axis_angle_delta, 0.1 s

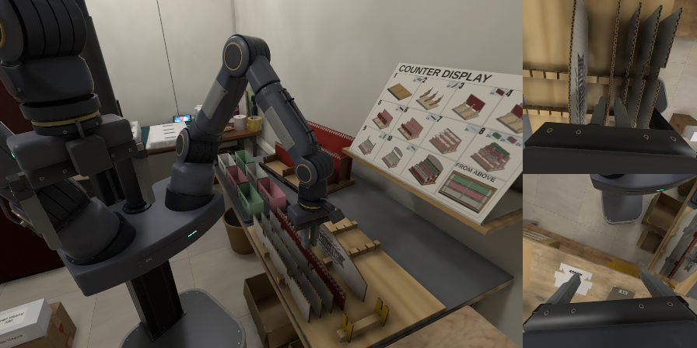R 407 -181 378, 0 0 -100, 0 100 0, 110. L 483 222 85, -1 0 -100, -44 -90 0, 15. Base. Camera 759 -250 585, -60 64 -47, 74 67 -4

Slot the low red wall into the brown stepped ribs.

right position: 0.0 0.0 0.0
left position: 0.1 0.0 -2.4; rotation: 0.00 0.10 -1.00 0.5
base: 0.0 0.0 0.0
